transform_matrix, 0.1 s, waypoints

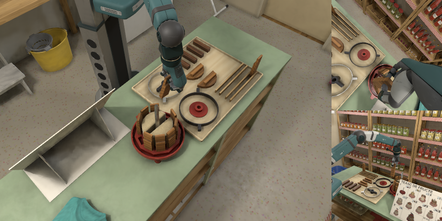R 487 -433 277, -52 16 -84, 78 -30 -54, 8, tips 18 31 107, 18 61 108, 6 45 63. Base. Camera 720 -993 992, -22 52 -83, 92 39 0
matrix: 0.336 0.783 -0.523 0.487 0.941 -0.299 0.157 -0.433 -0.033 -0.545 -0.838 0.277; gripper: 0.008; thumb: 0.018 0.031 0.107; index: 0.018 0.061 0.108; middle: 0.006 0.045 0.063
base: 0.000 0.000 0.000

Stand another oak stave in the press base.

matrix: 0.505 0.720 -0.476 0.473 0.862 -0.441 0.249 -0.455 -0.031 -0.536 -0.844 0.280; gripper: 0.000; thumb: 0.018 0.035 0.104; index: 0.019 0.057 0.106; middle: 0.006 0.045 0.062
